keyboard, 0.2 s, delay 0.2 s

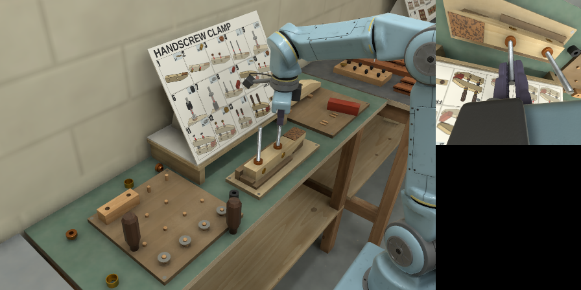R 164 520 876, 1 100 0, -20 0 -98, 8. Base. Camera 665, 0 57 82, 100 0 0

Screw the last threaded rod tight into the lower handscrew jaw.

> d1 e3 x8
